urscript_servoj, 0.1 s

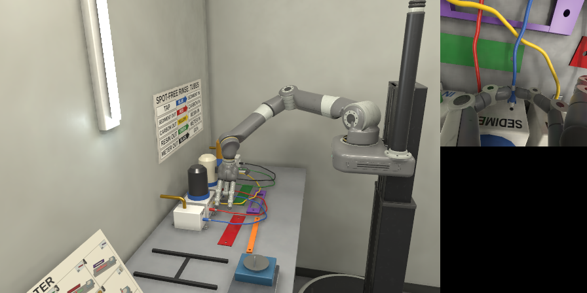R joints 42 82 64 97 -107 73 -62, 634 21 836, 5 0 -100, -9 100 0, 5, tips 0 -16 157, 30 123 158, 0 12 159, -30 125 157. Torso joints 861. Base. Camera 229 1478 1570, 27 -91 -30, -96 -28 -3
servoj([0.7391, 1.4318, 1.1222, 1.6932, -1.8711, 1.2671, -1.0884])
rq_move(247)
set_thumb([0.000, -0.016, 0.157])
set_index([0.030, 0.123, 0.158])
set_middle([0.000, 0.012, 0.159])
set_ring([-0.030, 0.125, 0.157])
set_torso([0.861])
set_base([0.000, 0.000, 0.0000])

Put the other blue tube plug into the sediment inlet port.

servoj([0.7308, 1.4315, 1.1231, 1.6760, -1.8637, 1.2688, -1.1000])
rq_move(255)
set_thumb([0.000, -0.002, 0.148])
set_middle([0.000, -0.012, 0.144])
set_ring([-0.030, 0.124, 0.158])
set_base([0.000, 0.000, -0.0005])
